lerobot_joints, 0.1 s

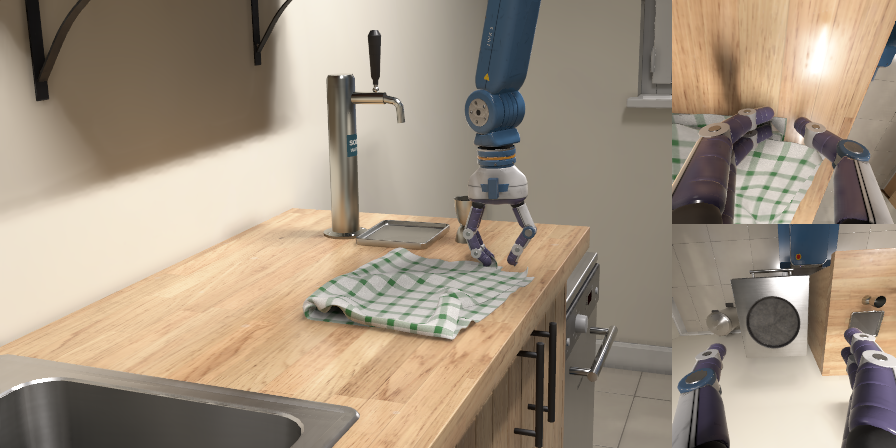R joints 165 1 84 -1 -79 -90, 532 -234 1334, 0 0 -100, 0 100 0, 126, tips 0 -75 146, 12 74 147, -12 74 147. L joints 130 17 117 -43 -16 33, 440 285 930, -4 0 -100, -100 -7 4, 22, tips 0 20 146, 12 -19 146, -12 -19 147. Torso joints 838. Camera 76 1709 1340, 40 -88 -23, -91 -41 -4
{"right_j1.pos": 164.5, "right_j2.pos": 1.3, "right_j3.pos": 84.4, "right_j4.pos": -1.3, "right_j5.pos": -79.1, "right_j6.pos": -90.3, "right_grip.pos": 100, "right_thumb_x.pos": 0.0, "right_thumb_y.pos": -74.9, "right_thumb_z.pos": 145.6, "right_index_x.pos": 11.5, "right_index_y.pos": 73.6, "right_index_z.pos": 146.7, "right_middle_x.pos": -11.5, "right_middle_y.pos": 73.6, "right_middle_z.pos": 146.7, "left_j1.pos": 129.5, "left_j2.pos": 17.3, "left_j3.pos": 117.5, "left_j4.pos": -43.2, "left_j5.pos": -16.2, "left_j6.pos": 32.8, "left_grip.pos": 17, "left_thumb_x.pos": 0.0, "left_thumb_y.pos": 20.0, "left_thumb_z.pos": 145.7, "left_index_x.pos": 11.5, "left_index_y.pos": -18.9, "left_index_z.pos": 146.5, "left_middle_x.pos": -11.5, "left_middle_y.pos": -19.2, "left_middle_z.pos": 146.9, "t1.pos": 838.4}

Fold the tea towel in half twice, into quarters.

{"right_j1.pos": 164.5, "right_j2.pos": 1.3, "right_j3.pos": 84.4, "right_j4.pos": -1.3, "right_j5.pos": -79.2, "right_j6.pos": -90.3, "right_grip.pos": 100, "right_thumb_x.pos": 0.0, "right_thumb_y.pos": -74.9, "right_thumb_z.pos": 145.6, "right_index_x.pos": 11.5, "right_index_y.pos": 73.6, "right_index_z.pos": 146.8, "right_middle_x.pos": -11.5, "right_middle_y.pos": 73.6, "right_middle_z.pos": 146.8, "left_j1.pos": 129.6, "left_j2.pos": 16.6, "left_j3.pos": 118.3, "left_j4.pos": -43.3, "left_j5.pos": -15.4, "left_j6.pos": 33.6, "left_grip.pos": 17, "left_thumb_x.pos": 0.0, "left_thumb_y.pos": 19.9, "left_thumb_z.pos": 145.8, "left_index_x.pos": 11.5, "left_index_y.pos": -19.2, "left_index_z.pos": 146.2, "left_middle_x.pos": -11.5, "left_middle_y.pos": -19.0, "left_middle_z.pos": 147.0, "t1.pos": 838.3}
